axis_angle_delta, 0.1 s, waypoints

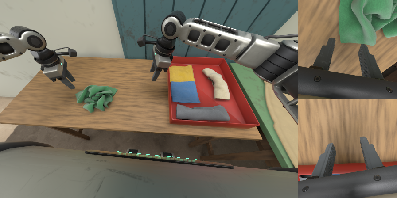R 460 16 935, 1 25 -97, 98 20 7, 44. L 403 415 896, 0 0 -100, -90 -43 0, 43. Base. Head 5 58. Camera 109 6 1271, 53 5 -85, 9 -100 0

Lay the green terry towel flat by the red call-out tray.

right position: -0.6 4.1 -0.7; rotation: 0.27 0.10 -0.96 7.3; gripper: 4.1
left position: -0.4 0.2 -0.2; rotation: 0.00 0.00 1.00 3.3
base: 0.0 0.0 0.0
head: -0.5 0.0
